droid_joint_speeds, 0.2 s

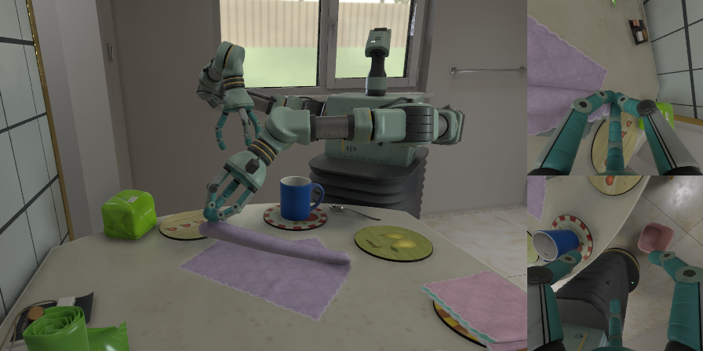R joints 120 60 -89 114 -101 115 -30, 409 -261 170, 10 23 -97, -63 -74 -23, 105, tips 0 -61 147, 53 30 146, -52 30 147. L joints 100 0 -97 64 -130 61 34, 714 -127 92, 67 -32 -67, 60 -29 74, 0, tips 0 4 148, 8 -3 148, -7 -4 148. Torso joints 135. Camera 1248 338 393, -81 -51 -30, -53 85 -1

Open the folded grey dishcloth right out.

[0.00, 0.00, 0.00, 0.00, 0.00, 0.00, 0.00, 0.26, 0.000, 0.000, 0.000, 0.000, 0.000, 0.000, 0.000, 0.000, 0.000, -0.15, -0.01, -0.05, 0.01, -0.14, -0.10, 0.12, 1.00, 0.000, 0.000, 0.000, 0.000, 0.000, 0.000, 0.000, 0.000, 0.000, 0.000]
